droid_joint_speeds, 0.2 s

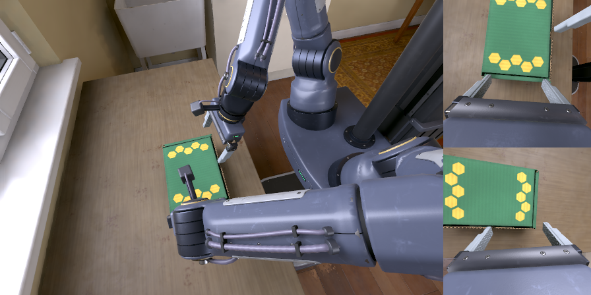R joints -30 29 8 116 -54 50 65, 413 -57 112, 34 -14 -93, 13 -97 20, 110. L joints 11 35 16 97 -2 49 -86, 486 122 84, 0 -46 -89, -100 -1 0, 110. Torso joints 480. Base. Camera 460 332 612, -10 -58 -81, -97 24 -5

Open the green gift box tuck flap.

[0.10, 0.10, 0.03, -0.10, 0.25, 0.05, -0.10, 0.00, 0.00, 0.00, 0.00, 0.00, 0.00, 0.00, 0.00, 0.00, 0.000, 0.000, 0.000, 0.00]
